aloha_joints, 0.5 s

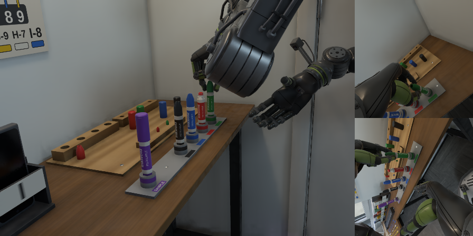R joints -22 11 -36 110 49 -37 76, 233 113 840, -6 100 8, 61 10 -79, 96, tips 15 -12 123, 21 106 124, 4 106 125, -13 107 122, -28 104 102. L joints 20 25 -50 119 -2 -96 65, 411 112 850, 0 0 -100, -97 -23 0, 8, tips 16 -30 124, 16 -62 126, 7 -43 70, -10 -40 63, -22 -40 56. Torso joints 477. Camera -161 775 1045, 70 -65 -30, -70 -71 -6
[0.349, 0.437, -0.872, 2.071, -0.036, -1.668, 1.134, 0.08, 0.016, -0.030, 0.124, 0.016, -0.062, 0.126, 0.007, -0.043, 0.070, -0.010, -0.040, 0.063, -0.022, -0.040, 0.056, -0.384, 0.193, -0.623, 1.926, 0.859, -0.650, 1.330, 1.00, 0.015, -0.012, 0.123, 0.021, 0.106, 0.124, 0.004, 0.106, 0.125, -0.013, 0.107, 0.122, -0.028, 0.104, 0.102, 0.477]

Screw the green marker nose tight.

[0.349, 0.437, -0.872, 2.072, -0.036, -1.668, 1.134, 0.00, 0.013, -0.043, 0.122, 0.018, -0.050, 0.123, 0.007, -0.043, 0.069, -0.010, -0.040, 0.062, -0.021, -0.040, 0.056, -0.384, 0.193, -0.623, 1.926, 0.859, -0.650, 1.330, 1.00, 0.015, -0.012, 0.123, 0.021, 0.106, 0.124, 0.004, 0.106, 0.125, -0.013, 0.107, 0.122, -0.028, 0.104, 0.102, 0.477]
